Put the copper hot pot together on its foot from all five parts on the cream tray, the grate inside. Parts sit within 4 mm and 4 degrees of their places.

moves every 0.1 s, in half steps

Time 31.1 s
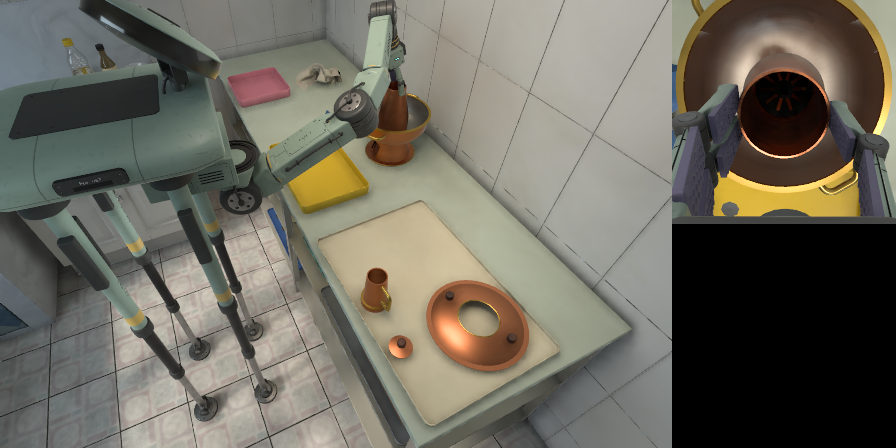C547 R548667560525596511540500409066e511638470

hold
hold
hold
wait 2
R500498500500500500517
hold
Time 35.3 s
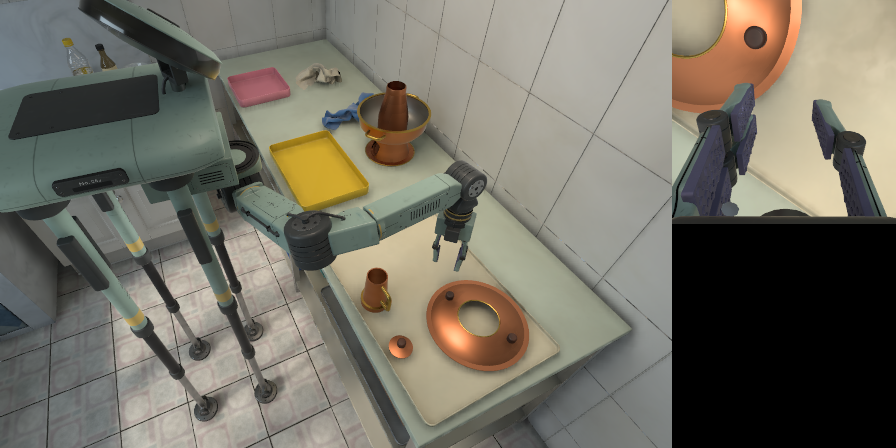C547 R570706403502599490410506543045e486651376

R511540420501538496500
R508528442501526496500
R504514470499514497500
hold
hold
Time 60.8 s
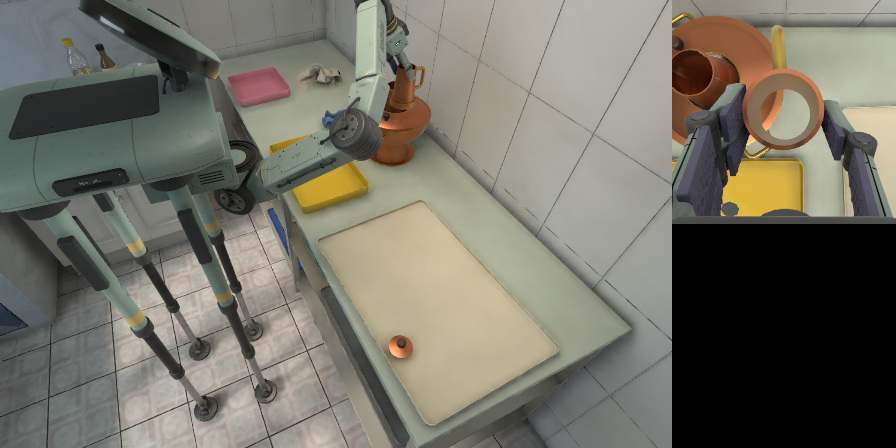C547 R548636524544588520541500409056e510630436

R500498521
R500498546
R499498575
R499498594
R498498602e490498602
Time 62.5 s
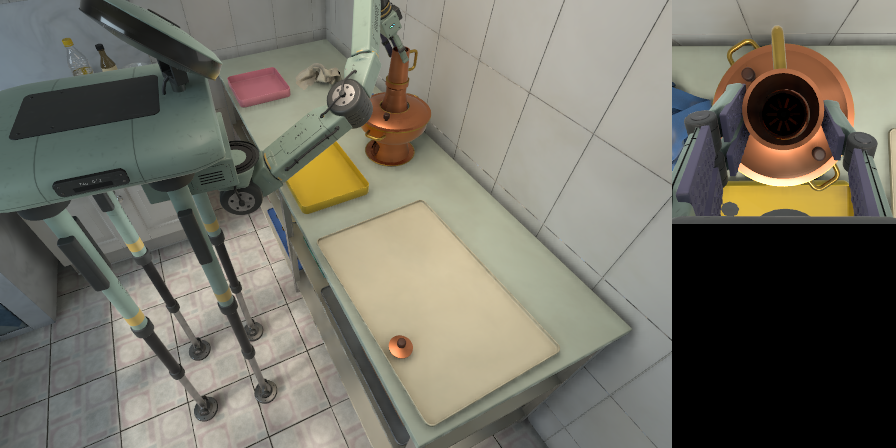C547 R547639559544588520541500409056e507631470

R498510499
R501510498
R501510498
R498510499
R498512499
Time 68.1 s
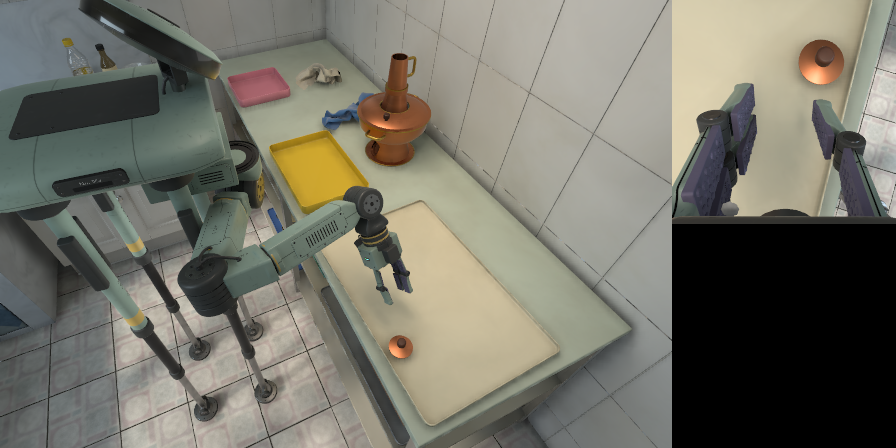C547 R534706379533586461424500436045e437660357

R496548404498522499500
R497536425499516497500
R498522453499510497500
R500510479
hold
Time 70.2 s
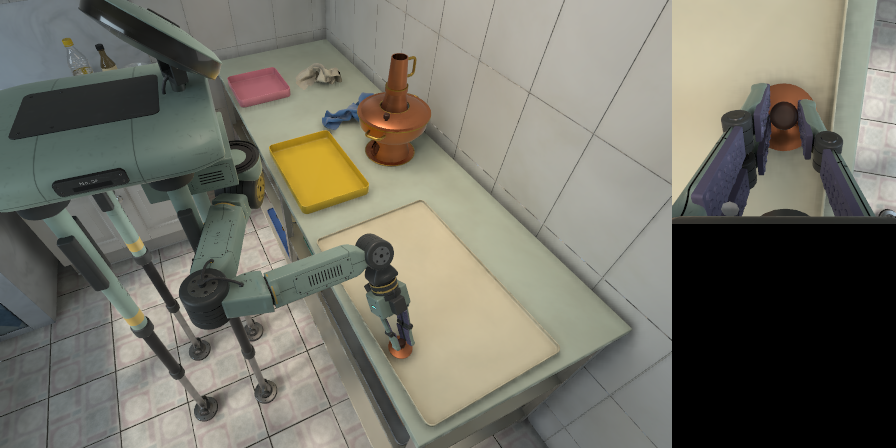C547 R537724359529585456417499444021e434671356

hold
hold
R499474502
R499448508
R501432530500494500500
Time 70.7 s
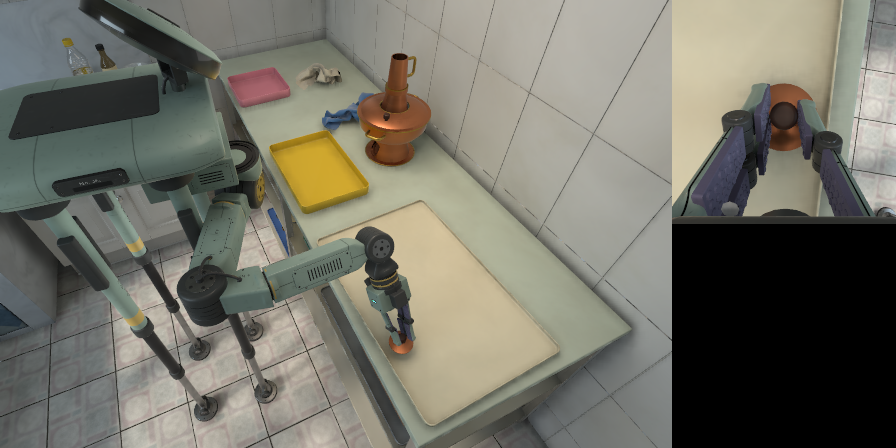C547 R537717361529585457417499444020e434668356

R503432556500486500500
R504434583500480500500e517470506
R506440603500476500500e526476504
R508442612500472500500
R508442612500472500500
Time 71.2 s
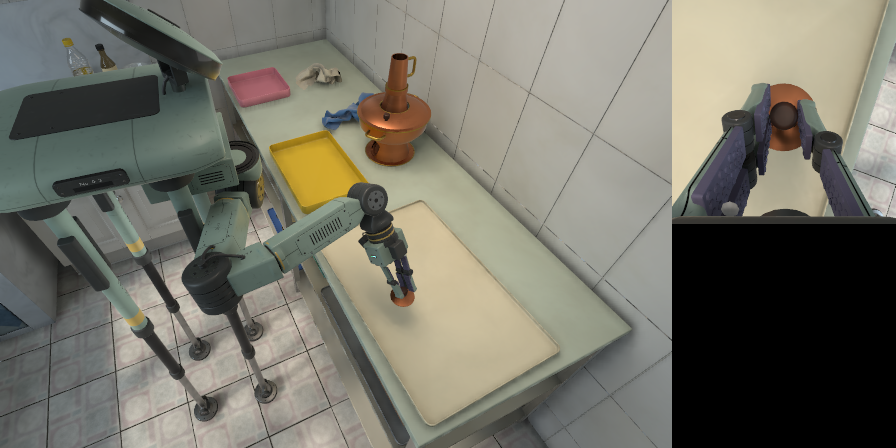C547 R538700385538585463431499428020e439659357

R508440616502472501500
R506442616502472501500
R506442616500472500500
R506440618500472500500
R506440616502472501500
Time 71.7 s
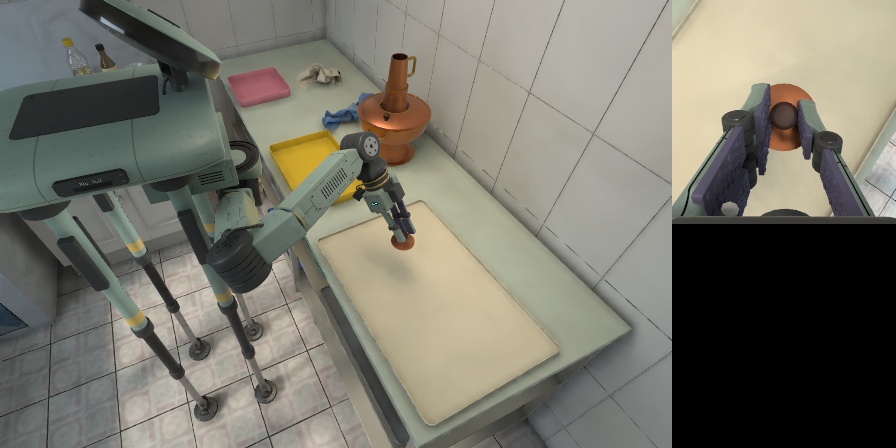C547 R540684416545585474451499413020e453648362

R505440613502472501500
R506440616500472500500
R508440618500472500500e576468546
R508440616502472501500e592492547
R506440616502472501500e588490554
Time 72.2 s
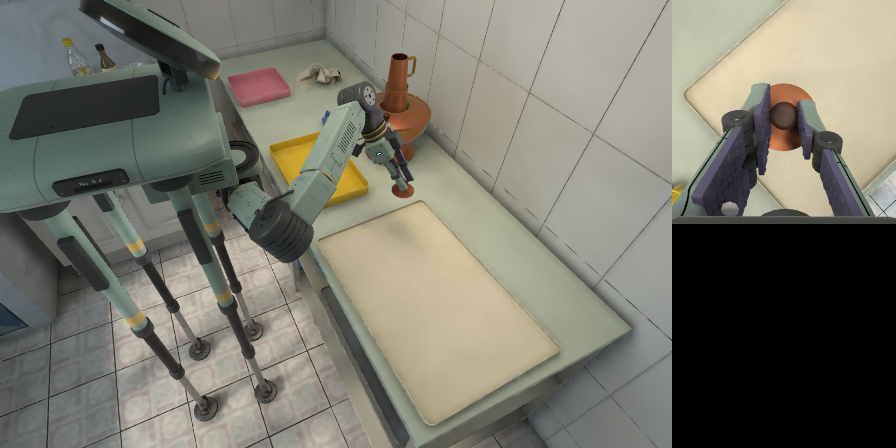C547 R541668446550586487475500403020e473640373

R505442615500472500500e573472562
R505442613501474498500
R507442614501474498500
R508442616501472498500e563478577
R505444613501472498500e568494581
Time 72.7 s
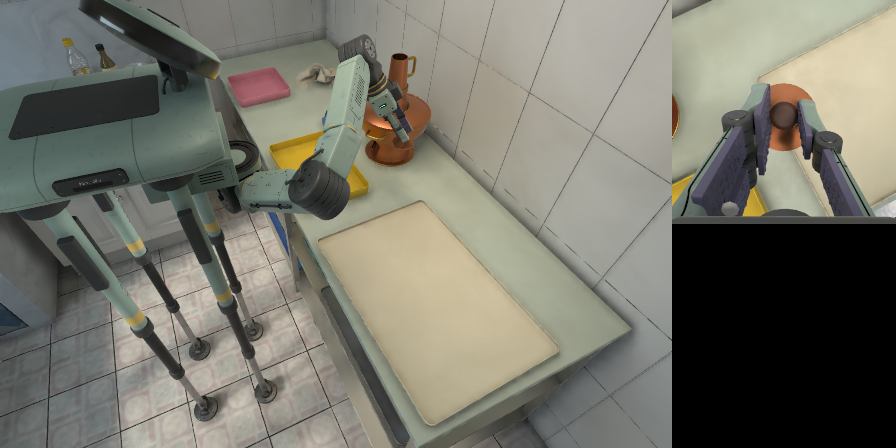C547 R543653477552586499499499400020e491631392

R505442613502472501500e556486586
R503440613502472501500e540474589
R504440611501472498500e545490595
R504440611501472496500e541494600
R505442615501472498500e528484602
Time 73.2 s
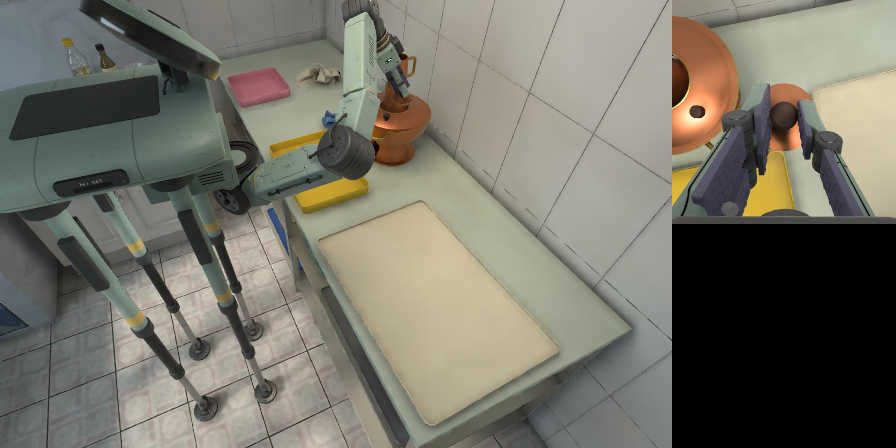C547 R544637507550586512525500403020e504628418

R505444609501474498500e522486600
R504450598503476499500e521498597
R505462575503482499500e511500575
R504474552501488498500
R501486523
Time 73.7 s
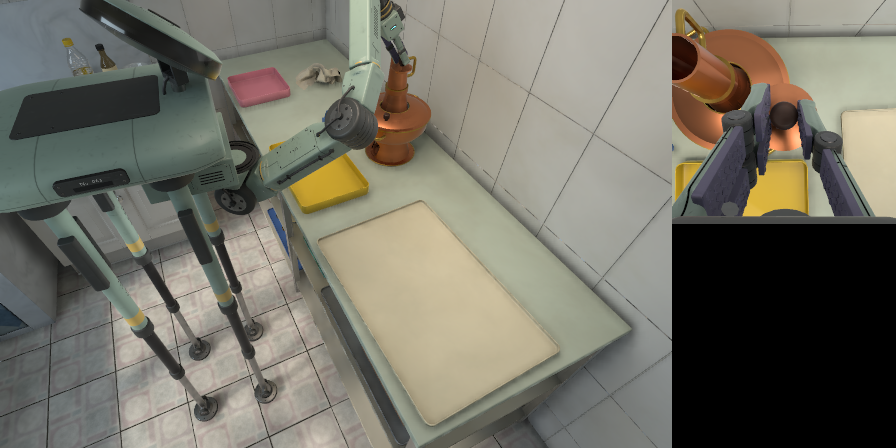C547 R545627527547586521541500409020e507625440

R500496506
hold
hold
R501498521
R502500545
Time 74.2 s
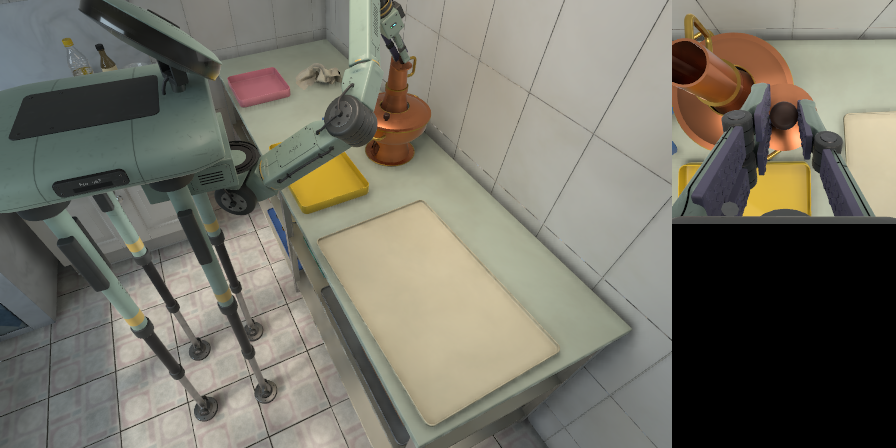C547 R545626530547586521541500409020e507625442

R506500571
R509500589e494502584
R509500595e491506598
R508500593e484508594
R506500578e481506578
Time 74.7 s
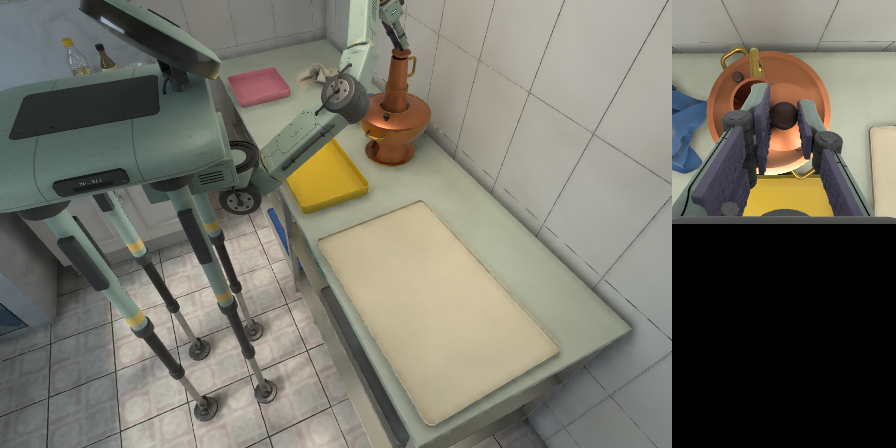C547 R548626553547586520541500409020e504625465

R505502556e484506556
R502510532
R501518517
R500514506503498499500
hold
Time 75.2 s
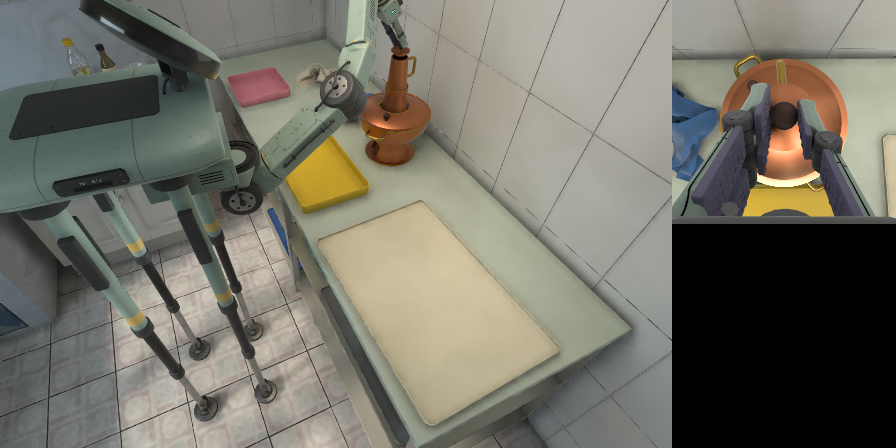C547 R548629560548585522541500409020e503626473

R500498500
hold
R500500500
hold
R499502497
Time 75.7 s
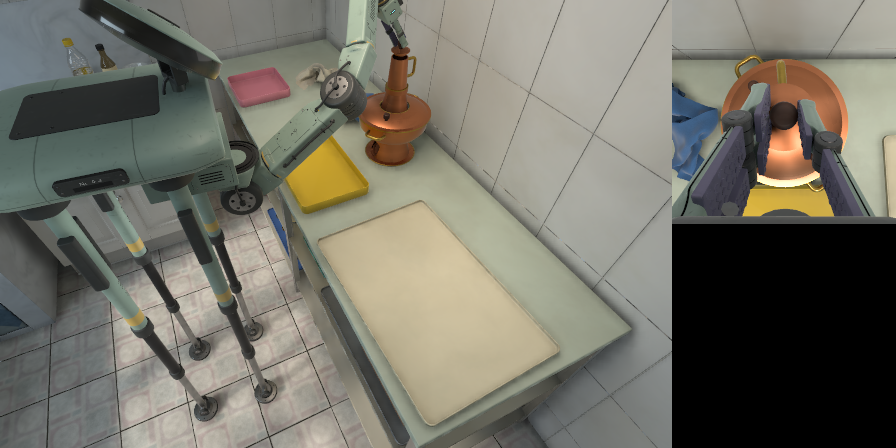C547 R548629560548585522541500409020e503627472

R497508497
R499510497
R501512498
R501512498
R500512500
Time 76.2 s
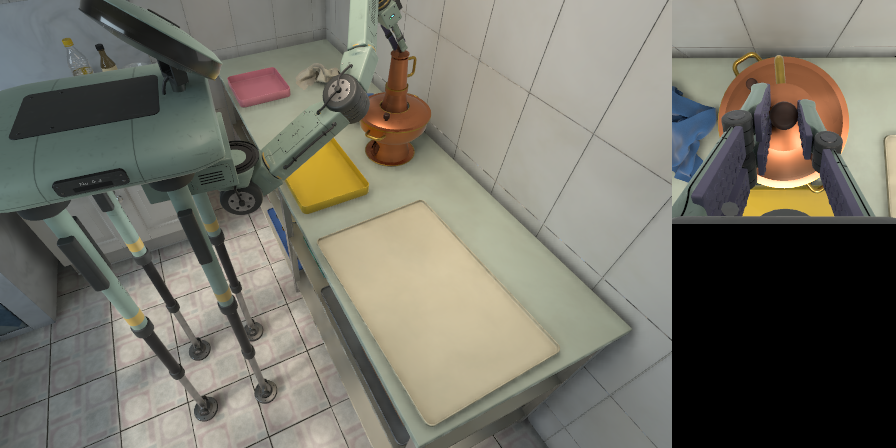C547 R548632559548585522541500409020e505628470

R500512500
R500512500
R500510500
R500508500
R500500500
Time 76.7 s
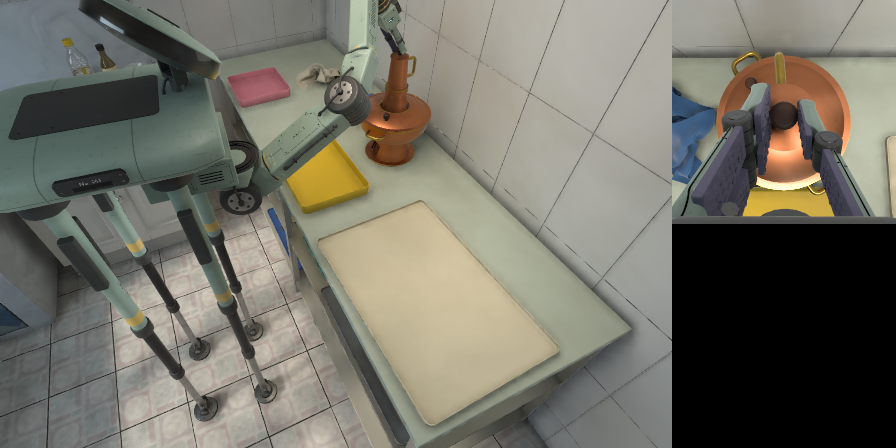C547 R548634559548585522541500409020e506629469

hold
hold
hold
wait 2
R500500500500500500515
R500500500500500500513
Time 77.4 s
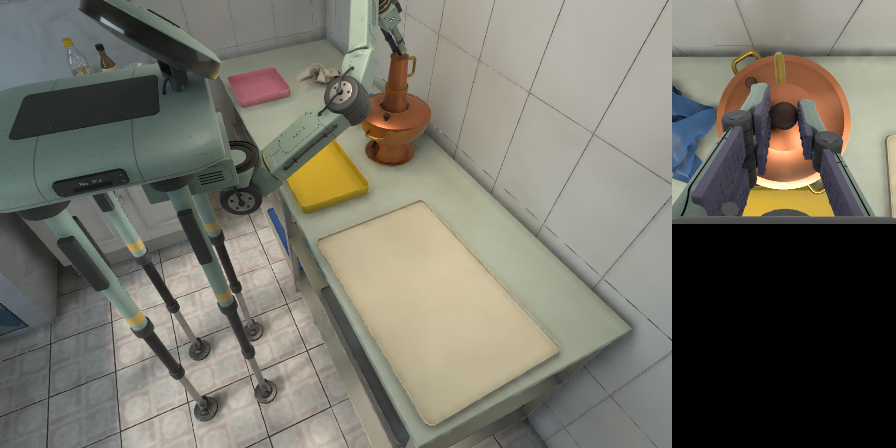C547 R548634559548585522541500409022e506629470

hold
hold
R494490498
R482468492
R465456478501500498500
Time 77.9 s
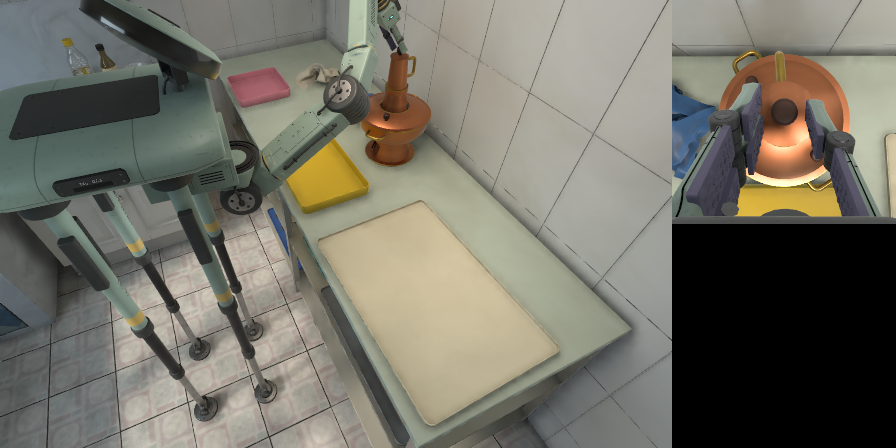C547 R546631559548585522541500409034e505627470

R450460459502502494500e498482461
R440474438503502490526e511492434
R431494423504500489500e518500411
R434512424504500489500e518506411
R450520440502500492500
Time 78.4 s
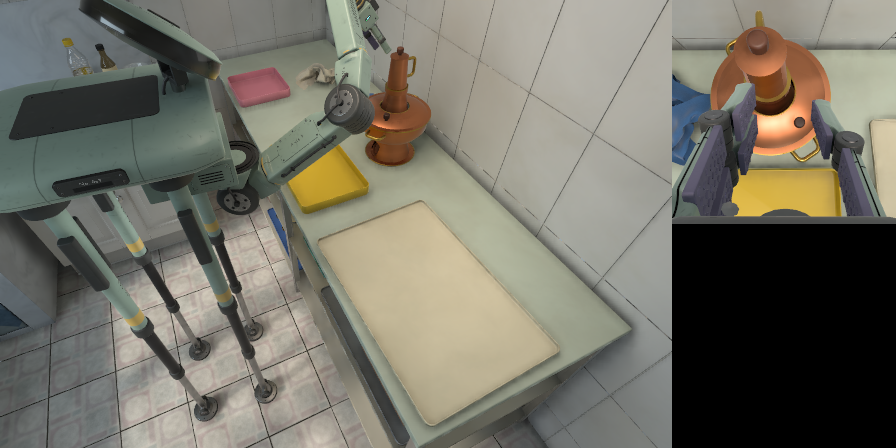C547 R530626543555580525541500409047e507625452

R472518463501500496500
R489512484
hold
hold
hold
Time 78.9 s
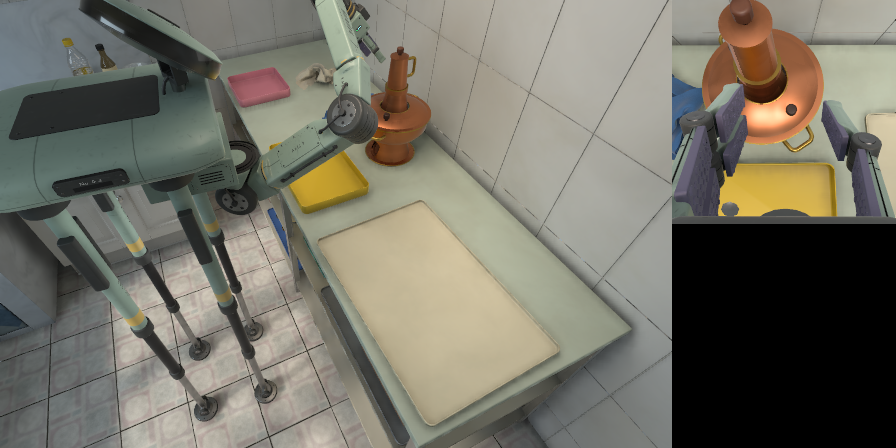C547 R526629538557578525541500409060e508626446

hold
hold
hold
hold
hold
